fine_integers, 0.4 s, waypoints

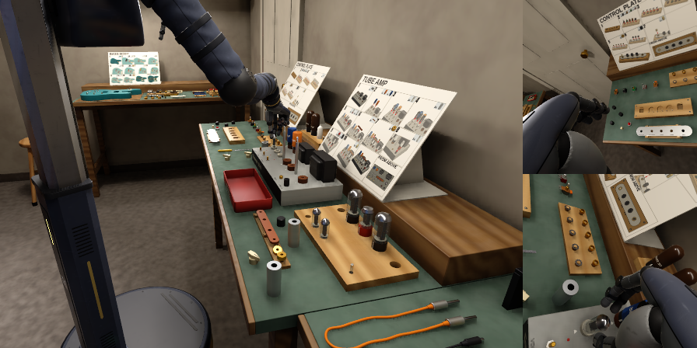R 584 -119 116, 0 0 -100, 94 34 0, 32, tips 15 23 124, 24 70 126, 7 70 125, -10 40 65, -21 40 59. L 459 330 454, 0 0 -100, -100 0 0, 96, tips 15 12 123, 21 -106 124, 4 -106 125, -13 -107 122, -28 -104 102. Base. Camera -291 -955 450, 64 66 -38, 72 -69 0
58427,-11878,11574,-18079,-25644,12,3163,1453,2340,12441,2371,6997,12552,659,7010,12497,-986,4032,6479,-2145,3953,5855,45899,32994,45382,22209,-22211,1,9600,1503,1201,12308,2110,-10566,12423,398,-10621,12530,-1255,-10690,12154,-2816,-10437,10222,0,0,0

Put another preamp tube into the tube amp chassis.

58091,-12179,16641,-18224,-25616,49,3170,1470,2349,12444,2380,7015,12561,668,7025,12494,-988,4033,6479,-2116,3946,5874,45881,32968,45392,22213,-22213,1,9600,1503,1197,12309,2110,-10565,12424,398,-10619,12530,-1255,-10691,12154,-2816,-10436,10222,-5,-2,2
